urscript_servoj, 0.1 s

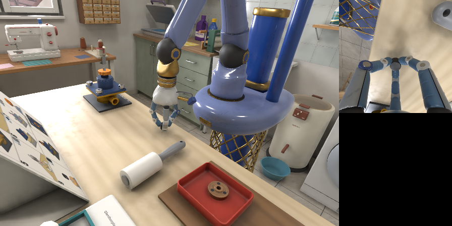R joints -4 19 -7 131 5 29 0, 396 -11 29, 0 0 -100, 99 -12 0, 19, tips 0 -17 146, 15 8 146, -16 9 146. Torso joints 559. Base. Camera 801 448 410, -60 -64 -48, -75 65 6
servoj([-0.0783, 0.3388, -0.1231, 2.2951, 0.0868, 0.5080, 0.0081])
rq_move(221)
set_thumb([0.000, -0.017, 0.146])
set_index([0.015, 0.008, 0.146])
set_middle([-0.016, 0.009, 0.146])
set_torso([0.559])
set_base([0.000, 0.000, 0.0000])

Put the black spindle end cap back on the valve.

servoj([-0.0883, 0.2842, -0.1330, 2.2829, 0.0703, 0.5753, 0.0232])
rq_move(248)
set_thumb([0.000, -0.005, 0.139])
set_index([-0.004, -0.002, 0.136])
set_middle([0.002, 0.000, 0.136])
set_base([0.000, 0.000, -0.0002])
